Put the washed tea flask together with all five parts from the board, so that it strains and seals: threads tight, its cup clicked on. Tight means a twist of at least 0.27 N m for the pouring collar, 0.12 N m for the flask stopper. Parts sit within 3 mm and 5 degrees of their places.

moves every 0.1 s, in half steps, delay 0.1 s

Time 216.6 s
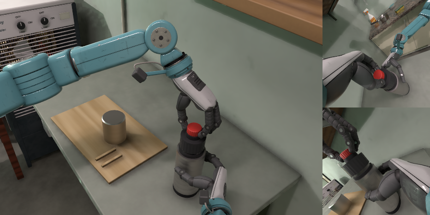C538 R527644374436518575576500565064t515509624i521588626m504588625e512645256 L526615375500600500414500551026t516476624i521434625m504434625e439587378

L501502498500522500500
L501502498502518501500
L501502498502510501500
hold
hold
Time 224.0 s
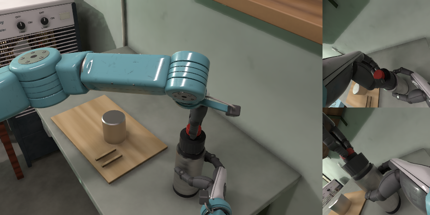C538 R526644374436518575576500565064t515509624i521588626m504588625e512645256 L527615376500600499474499404026t516475624i522433625m504434625e449579368

L502502501499514502500
L500502500499514502500
L500502500500514500500
L500502500500516500500
L500502500500516500500
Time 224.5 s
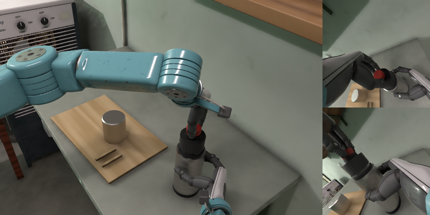C538 R526644374436518575576500565064t515509624i521588626m504588625e512645256 L527615376499600499461499408026t516475624i522433625m504434625e447579371

L502502501500514500500
L502502501500514500500
L500502500498514499500
L500502500497516500500
L500502500499516502500
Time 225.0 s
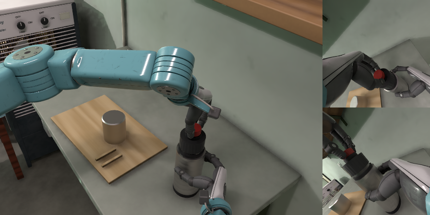C538 R526644374436518575576500565064t515509624i521588626m504588625e512645256 L527615376500600499450499413026t516475624i522434625m504434625e444580374

L502502501500514500500
L500502500500514500500
L500502500500514500500
L500502500500514500500
L502502501500516500500
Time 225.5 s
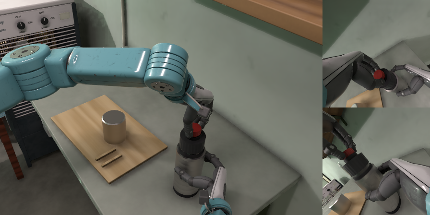C538 R526644374436518575576500565064t515509624i521588626m504588625e512645256 L527615375499600499439499421026t516475624i522434625m504434625e442581376

L502502501500516500500
L500502500500514500500
L500500500500514500500t500478493
L500502500499516502500
L502502501500516500500t500479494i499514496
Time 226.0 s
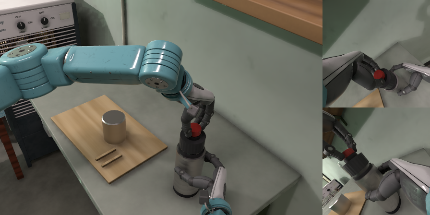C538 R526644374436518575576500565064t515509624i521588626m504588625e512645256 L527615375499600500427499431026t516475624i522434625m504434625e439582378

L500502500498514499500t500483496i499511497m501506498
L500502500498514499500t500481495i499512496
L502502501500514500500t501478494i499514496m501507498
L500502500500514500500t501477493i499514495m501508497
L500502500500516500500
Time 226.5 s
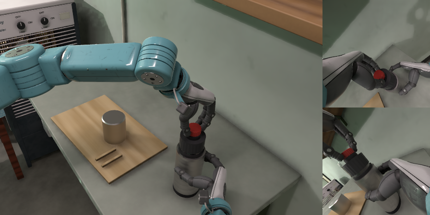C538 R526644374436518575576500565064t515509624i521588626m504588625e512645256 L527615375499600500419499442026t515475624i521434625m504434625e437583380

L500502500499516502500
L500502500499514502500
L500502500500514500500t501478494i499513497m500507498
L500502500500514500500t501479494i499512497m500506498
L500502500500514500500t501477493i499514496m500507497
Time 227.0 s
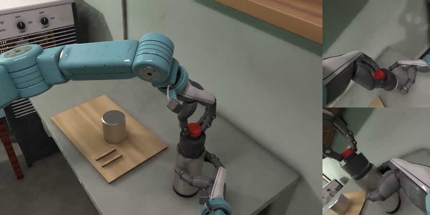C538 R526644374436518575576500565064t515509624i521588626m504588625e512645256 L526615375499600499412499453026t515475624i521434625m504434625e436584381

L502502501500516500500
L502502501500516500500
L500502500500514500500
L500502500500514500500
L500502500500514500500
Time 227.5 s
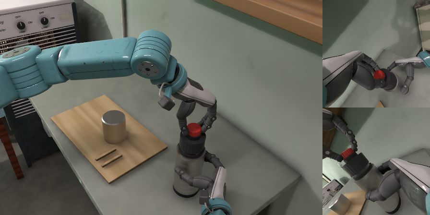C538 R526644374436518575576500565064t515509624i521588626m504588625e512645256 L526615375499600500406499465026t515475624i521434625m504434625e434585382

L502502501500514500500
L502502501500516500500
L500500500500516500500
L500502500500514500500
Rt502537493 L502502501500514500500t501479494i499513496m501507498
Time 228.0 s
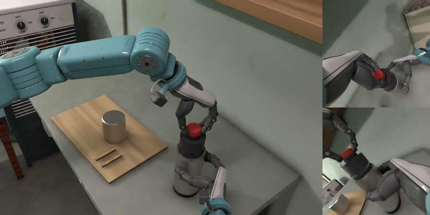C538 R526644374436518575576500565064t515509624i521588626m504588625e512645256 L526615375499600500402499479026t515475624i521434625m504434625e434586383

L502502501500514500500t501483496i499511497m501505499
L500502500500514500500t501481494i499512496m501506498
L500502500500516500500t501478494i500514496m501507498
L500502500500516500500t501477493
L500502500500514500500
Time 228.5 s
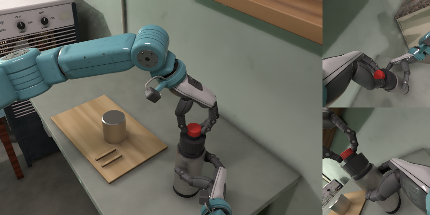C538 R527644374436518575576500565064t515509624i521588626m504588625e512645256 L526615375499600500400499493026t516475624i521434625m504434625e433587383

L500502500499514502500
L500502500499516502500
L501502498500516500500
L501502498500514500500
L500502500500514500500
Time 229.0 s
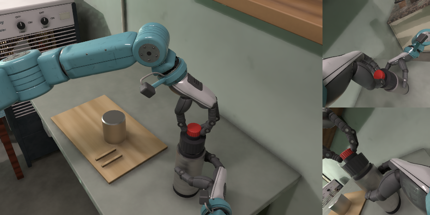C538 R527644374436518575576500565064t515509624i521588626m504588625e512645256 L526615375499600500400499506026t516475624i522434625m505434625e434587383

L500502500500514500500
L500502500500516500500
L502502501499516502500
L501502498499514502500
L500502500500514500500
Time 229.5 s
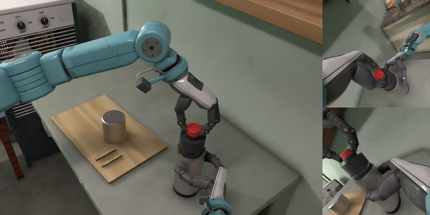C538 R527644374436518575576500565064t515509624i521588626m504588625e512645256 L526615375499600500402499520026t516475624i522434625m505434625e435588382

L500502500500516500500
L500502500500516500500
L501502498500514500500
L500502500500514500500
L500502500500516500500
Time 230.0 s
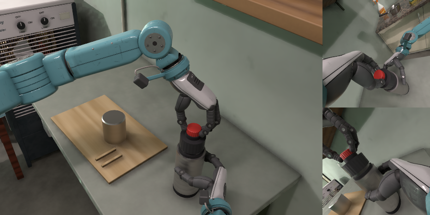C538 R527644374436518575576500565064t515509624i521588626m504588625e512645256 L526615375499600500405499533026t516475624i522434625m505434625e436588381

L500502500500516500500
L501502498499514502500
L503502500499514502500
L500502500500516500500
L500500500500516500500
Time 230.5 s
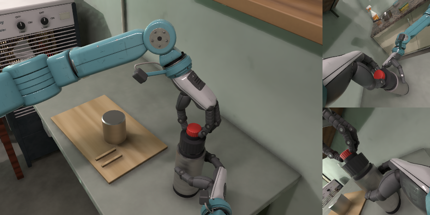C538 R527644374436518575576500565064t515509624i521588626m504588625e512645256 L526615375499600500410499544026t516475624i522434625m505434625e439588379

L500500500502512501500
hold
L501500498500502500500t501479494i499513496m500506498
Lt501477493i499514495m500507497
hold
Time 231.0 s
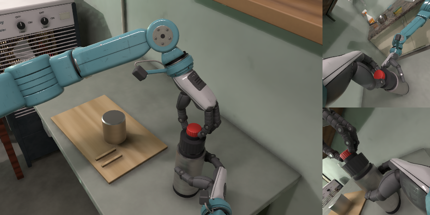C538 R527644374436518575576500565064t515509624i521588626m504588625e512645256 L526615375499600500414499552026t516475624i522434625m504434625e441587377

Lt501486497i499508498m500504499
Rt503538492m500486498 Lt500498500i500501500m500501500
Lt500501500i500499500m500499500
Lt500501500i500498500m500498500
Lt500501500i500498500m500497500
Lt500502500i500497500m500497500
Lt500506499i500492500m500492500
Lt499507499m500492500
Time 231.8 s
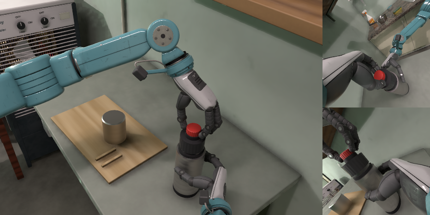C538 R526644374436518575576500565064t515509624i521588626m504588625e512645256 L526615375499600500414499552033t516479625i522431625m504431625e441587377

Lt499505500
Lt499501500
L500502500500496500500i499499500
L500502500500488500500t500498500
L500500500500476500500
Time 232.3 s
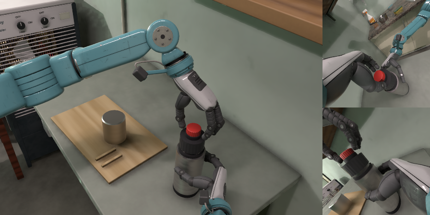C538 R526644374436518575576500565064t515509624i521588626m504588625e512645256 L526615375499600500413499550045t515484624i521424625m504423625e441587377

L500500500500462500500
L500500500501452498500
L500500500501448498500
L500500500500448500500
L502500501500446500500
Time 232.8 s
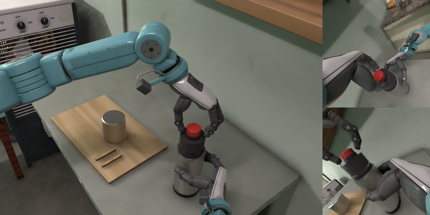C538 R526644374436518575576500565064t515509624i521588626m504588625e512645256 L526615375499600501402499518044t515483624i521424625m504423625e435589382

L502500501500446500500
L499500502500448500500e503484500
L499500502500448500500
L499500502500448500500
L501500498500448500500
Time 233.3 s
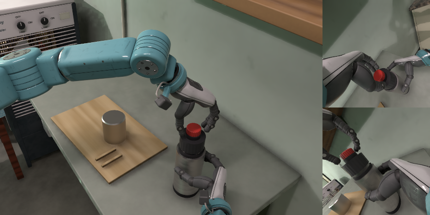C538 R526644374436518575576500565064t515509624i521588626m504588625e512645256 L526615375499600500405499469044t515483624i521424625m504423625e434586382

L501500498500448500500
L500500500500446500500
L500500500500446500500
L500500500500452500500
L500500500500466500500e517488483
